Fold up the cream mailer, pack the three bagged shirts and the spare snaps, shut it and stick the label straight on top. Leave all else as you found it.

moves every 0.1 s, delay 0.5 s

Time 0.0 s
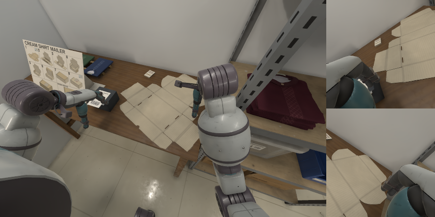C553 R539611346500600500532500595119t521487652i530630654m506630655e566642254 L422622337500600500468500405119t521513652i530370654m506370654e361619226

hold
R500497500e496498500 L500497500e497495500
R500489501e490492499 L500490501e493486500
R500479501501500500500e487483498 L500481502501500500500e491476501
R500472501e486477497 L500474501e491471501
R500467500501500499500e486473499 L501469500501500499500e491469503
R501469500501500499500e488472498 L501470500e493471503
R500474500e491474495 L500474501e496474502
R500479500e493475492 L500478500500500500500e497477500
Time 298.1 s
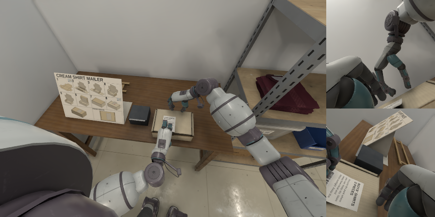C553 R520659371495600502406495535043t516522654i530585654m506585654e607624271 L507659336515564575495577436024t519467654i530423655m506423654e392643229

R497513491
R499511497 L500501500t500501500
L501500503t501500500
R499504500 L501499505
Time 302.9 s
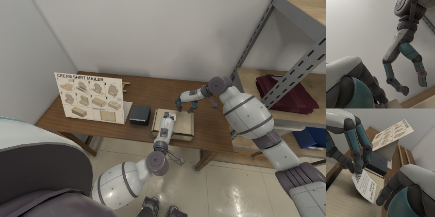C553 R538654364495600502404495529033t522532653i530585654m506585654e619620264 L511646348513564576496577436000t522452652i530437654m506435654e399647237

R500500500 L500515494
L498517487
L498519483
L498521484
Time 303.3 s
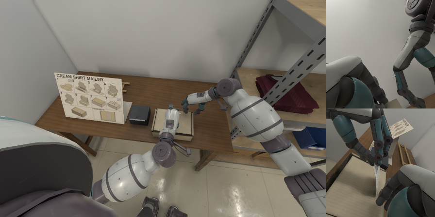C553 R542655363495600501404495529033t522532653i530585654m506585654e622620261 L516644352512564576496577436000t522452653i530437654m506435654e407651242

L499523486
L499523489
L500515494
hold
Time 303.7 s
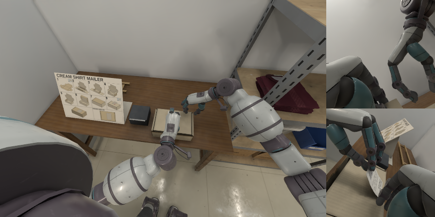C553 R542655363495600501404495529033t522532653i530585654m506585654e622620261 L516650348513564576496577436000t522452652i530437654m506435654e405650238

hold
hold
hold
R483502502 Lt503479492i499513494m500507496
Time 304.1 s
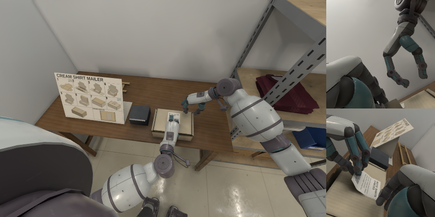C553 R542655363495600501404495529033t522532653i530585654m506585654e622620261 L516658344513564576496577436000t522452652i530437654m506435654e404649234

R465503504 Lt504471488i499519492m500510495
R453503504 Lt505470487i499519491
R454502504 Li500520491
R458509502
R466517501
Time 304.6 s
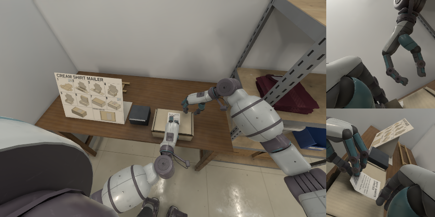C553 R540655363495600501404495529033t522532653i530585654m506585654e621620262 L516658344512564576496577436000t521452652i530437654m506435654e403649234

R480518499
R493513499
R500508499
R501507499 Lt502477491i498515493m501507496
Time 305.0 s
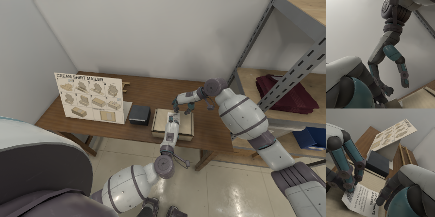C553 R524656364495600501404495529033t522532653i530585654m506585654e611624268 L516658343512564576496577436000t522451652i531437654m505436654e404649234

Lt501492498i499505498m501503499
R500504500t499499500 Lt500501500i500499500m500499500
hold
R500504500 Lt500501500i500499500m500499500
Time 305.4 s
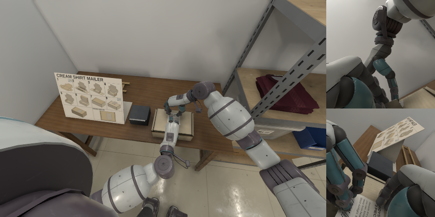C553 R517662364495600501404495529033t522532653i530585654m506585654e607626268 L516658344513564576496577436000t522451652i531438654m505436654e404649234

Rt499498501 Lm500499500
Lt500503500i500497500m500497500
Lt500508500i500492500m500492500
Lt499513500i500487500m500489500
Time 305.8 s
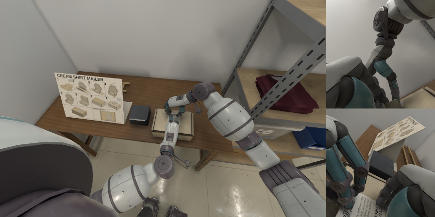C553 R517663365496600501404495529033t522532653i530585654m506585654e607626269 L516658344513564576496577436000t522453653i531436655m505434654e404649234

Lt499513500i499490500
Rt499497500 Lt499510500
hold
Rt498497500 Li500499500
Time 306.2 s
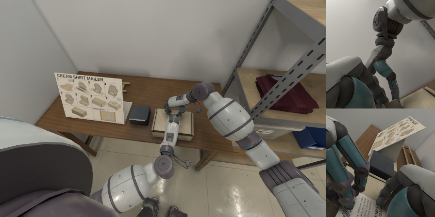C553 R517663364496600501404496529033t522532653i530585654m506585654e607626269 L516658344513564576496577436004t522456653i531432655m505431654e404649234

Rt498497501 Lt499500500m501500500
L500499498t500499500
Rt498497501 L498499489t500497500
L496498478t500497500
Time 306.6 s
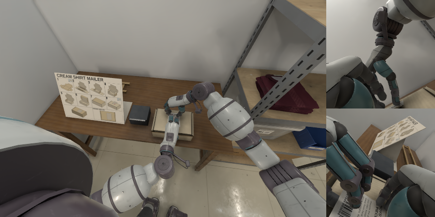C553 R517663364496600501404496529033t522532653i530585654m506585654e607626269 L516658344513564576496577436027t521469653i530423655m505422654e404649234

L496496469
Rt494497500 L496495468t499499500e490493482
L498497481t500498500
Rt495497500 L500500495t500497500
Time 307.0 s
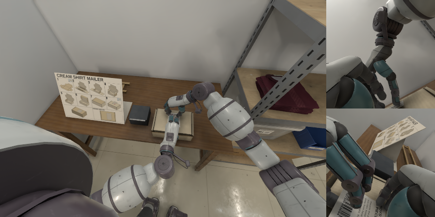C553 R517663364496600501404496529034t523531653i530585654m506585654e607626268 L516658342512564576496577436026t522468653i530422655m506422654e403649233

Rt495497500 Lt500497500
hold
hold
Rt494497500
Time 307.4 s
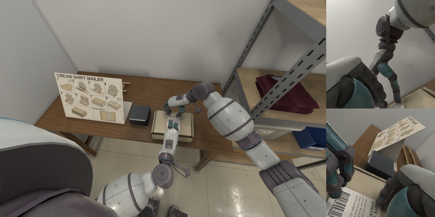C553 R517663364496600501404496529033t523531653i530585654m506585654e607626269 L514657332513564576496577436023t521466653i530422655m506422654e400646227

L499500501
L499500501
hold
hold
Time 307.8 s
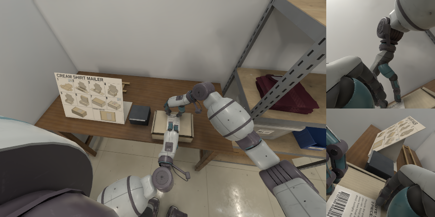C553 R517663364496600501404496529034t522531653i530585654m506585654e607626268 L514657331513564576496577436020t522463653i530422655m506422654e400646227

L500504485t500498500i500503500m500503500
L499511472t500496500i500505500m500505500
L499522472i500505500e491494491
Rt496498501 L499532484t500496500i500505500m500505500e488497514
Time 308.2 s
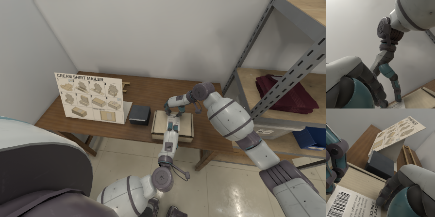C553 R517663364496600501404496529034t521531653i530585654m506585654e607626269 L514657331513564576496577436020t522462653i530422655m506422654e400646227

L499539498t499496500i500505500m500505500e495501515
Rt498497501 L500539506i500505500m500505500e504503504
L501526507t500496500i500506500m500505500
R501505499 L501509507t500496500i500505500m500504500
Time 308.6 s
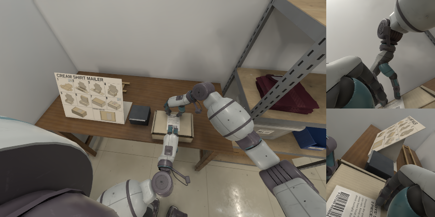C553 R517663364496600501404496529034t520531653i530585654m506585654e607626269 L514659324513564576496577436014t522460653i530425655m506426654e398644222

R500505494 Lt500496500
R500505489t498497500 Lt500496500
R499505486t501497500 Lt500496500
R498505485t504496500 Lt501493498i499506498m500500501
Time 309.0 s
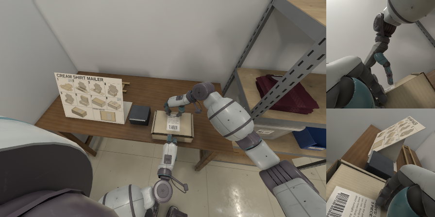C553 R517662364496600501404496529034t521531654i530585654m506585654e607626269 L514674323513563576496577436002t521455653i530432655m506434654e398645226

R498505485t506497501 Lt502483494i499513495m500504499
R499505485t507498501 Lt503472488i499520491m500507497
R499505484t507498501 L501500502t504470486i499521490m500508496
R499506484t507498501 Lt504474488i500519491m500505497
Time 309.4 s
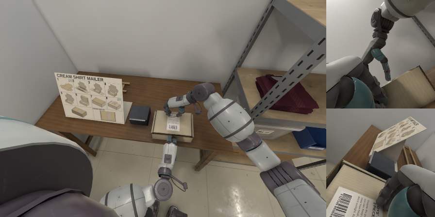C553 R516663361496600502404495529034t515531653i530585654m506585654e609627266 L514675324512564576496577436000t521451653i530435655m506438653e398645226

R498506484t507498501 Lt505476490i501517492
R498506484 Lt504475489i498518492
R498507484 Lt504473488i497519491m501505497
R499507484t506499501 Lt506474488i501520491
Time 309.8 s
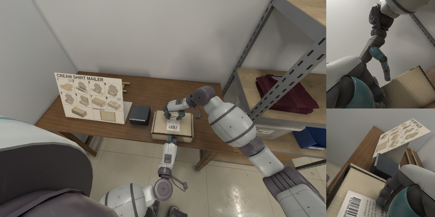C553 R516663356496600502404496529034t518531653i530585654m506585654e610628262 L514675324513564576496577436000t520448652i527436655m506440653e398645226

R499507484 Lt505475489i501519491m501505497
R498507484 Lt505475489
R498507484 Lt505474488i499520491
R498508484t505497501 Lt506473487i501521490
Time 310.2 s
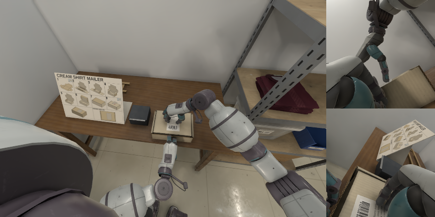C553 R515663349496600502404496528034t521531653i530585654m506585654e612629258 L514675324513564576496577436000t519447652i528436655m505440652e398645226

R499507489t505496501
Lm501506497
Rt506495501
L500500501
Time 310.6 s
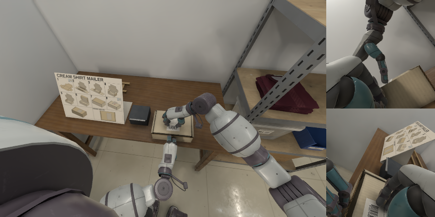C553 R514663344496600502404496528033t521532653i530585654m506585654e613630255 L514675324512564576496577436000t519447652i527436654m506440652e398645226

hold
Rt505495501
R500507498t504495501
R500507494
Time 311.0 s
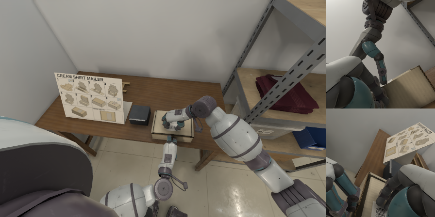C553 R514663341496600502404496528033t522532653i530585654m506585654e614630253 L514675324512564576497577436000t521446651i532437654m506440652e398645226

R500507491
R500507492
R500504495t503496501
R501493497
R504480499t503493501i500502500m500502500 L498498500t504474488i496519491m501505497
R517468501t499494500i500506500m500506500 L489490491t503486493i497510495m500498499
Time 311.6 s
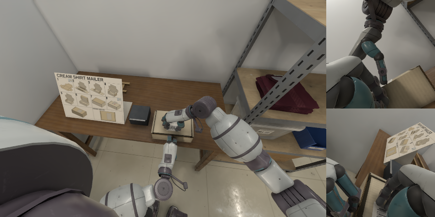C553 R514663340496600501404496528034t522531653i530585654m506585654e614630252 L514675324512564576497577436000t521446651i532437654m506441652e398645226

R532466502t497494499i500509500m500509500 L477481483t501508500i497488502m500484502
R542469502t497493499i500510500m500510500 L466475485t501521502i498478501m499478502
R545473503t498494499i500508500m500508500 L459472495t501524502i499480500m500482502
R547478505t499496500 L456473502t500518502i500487500m500487501e455471505
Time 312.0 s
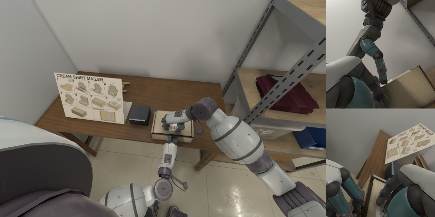C553 R514660338496600501404495529038t525527654i530585654m506586654e615629251 L513674324513564576496577436000t521446651i533438654m506440652e398645226

R549481506 L454475505i500495499e455468509
R549483506 L454477507i500498500e456466511
R549484506 L454480508
R550484507 L453481509
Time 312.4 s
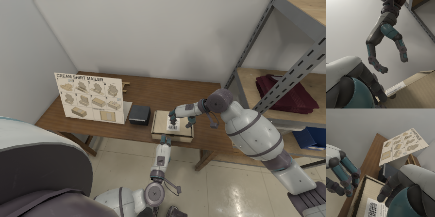C553 R529647340495600502404495529058t522519653i530597654m506597655e626622250 L501665320513564576496577436023t522463653i530419655m506420654e384637223

R547483508 L451481510
R530490505 L450483511
R511497502 L454486511
L471492507
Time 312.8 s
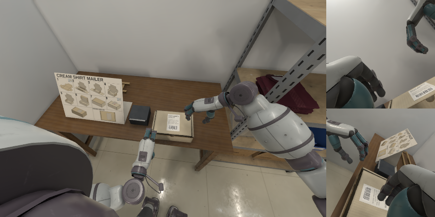C553 R549639342495600502404494529061t522517653i530599654m506599655e636614245 L482655321513564575496576435037t522471653i530413655m506413655e365622227

hold
R500501499 L499500500
hold
hold
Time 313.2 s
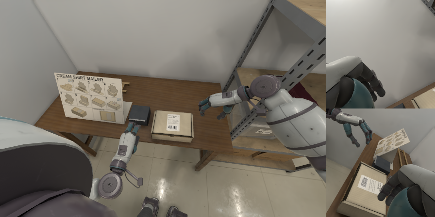C553 R562634344495600502404494529061t522517653i530599654m506599655e641609243 L461647326514564575496576436038t522471654i530413655m506413655e347602235

hold
R499501501 L499501500
hold
R499501500 L500501499
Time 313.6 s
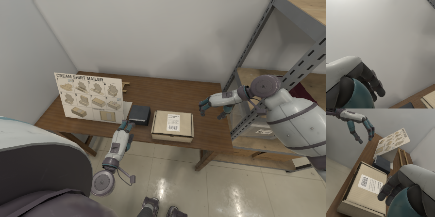C553 R562634344495600501404495529061t522517653i530599654m506599655e640609243 L460646326513564576496577436038t522471654i530413655m506413655e345599236

hold
L500501500
hold
R490505503501500500500t500505500i500497500m500496500
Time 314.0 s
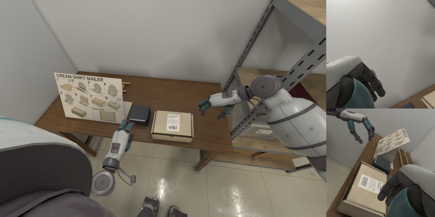C553 R562635344495600501404495529061t522517653i530599654m506599655e641609243 L460647326513564576496577436038t522471654i530413655m506413655e346599236

R473514509502499500500t500509500i500493500m500493500
R459521514502498499500t500511500i500490500m500490500
R453522516503497499500t500510500i500489500m500490500
R453520516503497499500t500506499i500497500m500498500
R454520514503498499500t500498500m500499500
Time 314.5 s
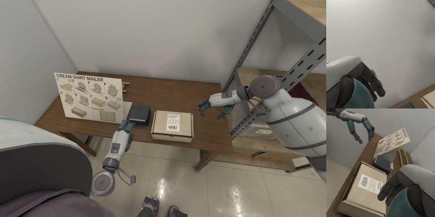C553 R561635344495600502404495529060t522518653i530598654m506598655e640609244 L460647326513564576496577436038t522471654i530413655m506413655e346599236

R455521513504498499500t499500500i500499500m500498500
R455524513504498500500t500503499i500497499m500498499
R456528513504498500500t501516496i499489498m500495498
R458533512503498499500t500501500i500499500m500499500
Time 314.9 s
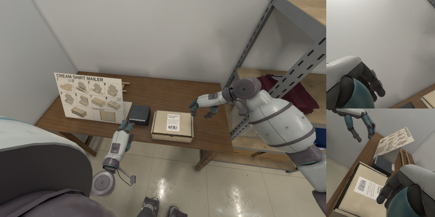C553 R545643349496600505403495526038t522529653i530587654m506587655e630616253 L460647326512564576496577436038t522471654i530413655m506413655e346599236

R469530508503498499500t500502500i500500501m500499500
R484521504t501508498i500495499m500496499
R497512501t500498501i500501501m500500501
R501508500t499493502i500503501
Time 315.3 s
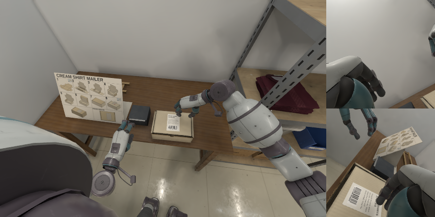C553 R524653356497600509403495522030t522534652i530583653m506585653e617623261 L460647326512564576496577436038t522471654i530413655m506413655e346599236

R501506502
R501505507t499491502
R502505511t499490502
R502505513t497490502
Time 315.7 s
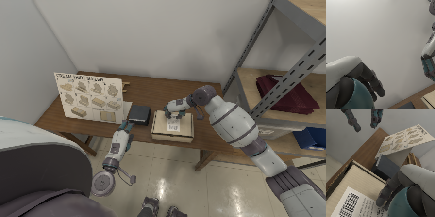C553 R516662358498599511402496520020t522540651i530580653m506582653e611627263 L460647326513564576496577436038t522471654i530413655m506413655e346599236

R503506513t494490502
R503506512t492490502
R503506511t491491501
R503507510t491492501
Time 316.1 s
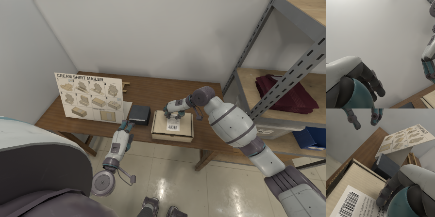C553 R516663361498599511402496520028t526536652i530584655m506584655e610627265 L460647326513564576496577436038t522471654i530413655m506413655e346599236

R503507508t491493500
hold
Rt492495500
Rt492496500
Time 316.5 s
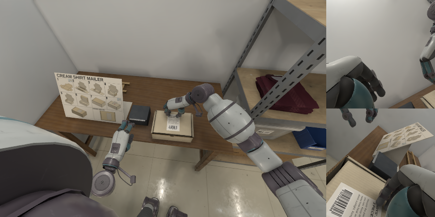C553 R516662365498599511402496521033t525531654i530584655m506584655e609626268 L460647326512564576496577436038t522471654i530413655m506413655e346599236

hold
Rt493497500
hold
R502499502t495497501
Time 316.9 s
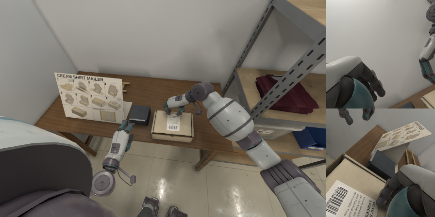C553 R516662366498599511402496521035t522529653i530584655m506584655e608625269 L460647326513564576496577436038t522471654i530413655m506413655e346599236

R502487502t496498501
R511474497500500502500t500495500i500504500m500504500
R526467488499501501500t505496500i500508500m500508500
R540469479497502501500t505494500i500510500m500510500
R546473476497502501500t504493500i500510500m500510500
R549477477496502502500
